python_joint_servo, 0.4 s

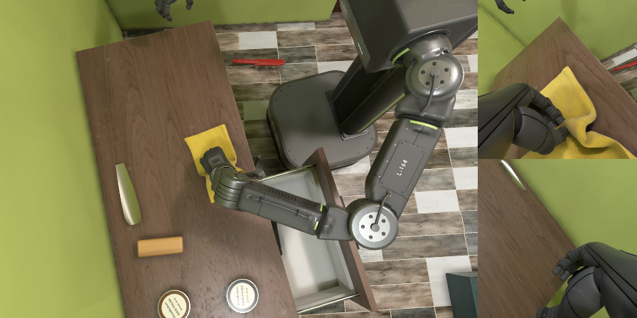R joints 119 57 -124 117 -109 48 -129, 519 -201 933, 0 0 -100, 95 30 0, 45, tips 13 10 104, 18 68 105, 3 68 105, -10 69 102, -23 70 92. L joints 65 54 -74 91 104 -59 -52, 517 198 812, 0 -1 -100, -21 98 -1, 0, tips 13 -37 102, 17 -49 104, 3 -50 104, -10 -47 102, -23 -49 92. Torso joints 639. Camera 528 391 1719, -7 -21 -98, -96 27 1
right.servo_j([2.086, 1.001, -2.160, 2.051, -1.899, 0.844, -2.248])
right.gripper.move(0.045)
right.move_thumb(0.013, 0.010, 0.104)
right.move_index(0.018, 0.068, 0.105)
right.move_middle(0.003, 0.068, 0.105)
right.move_ring(-0.010, 0.069, 0.102)
right.move_little(-0.023, 0.070, 0.092)
left.servo_j([1.126, 0.944, -1.290, 1.590, 1.812, -1.038, -0.900])
left.gripper.move(0.000)
left.move_thumb(0.013, -0.037, 0.102)
left.move_index(0.017, -0.049, 0.104)
left.move_middle(0.003, -0.050, 0.104)
left.move_ring(-0.010, -0.047, 0.102)
left.move_little(-0.023, -0.049, 0.092)
torso.move(0.639)

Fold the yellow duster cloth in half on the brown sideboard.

left.servo_j([1.131, 0.946, -1.291, 1.596, 1.804, -1.042, -0.891])
left.move_thumb(0.014, -0.043, 0.100)
left.move_index(0.017, -0.043, 0.102)
left.move_middle(0.003, -0.047, 0.103)
left.move_ring(-0.010, -0.045, 0.102)
left.move_little(-0.023, -0.047, 0.092)
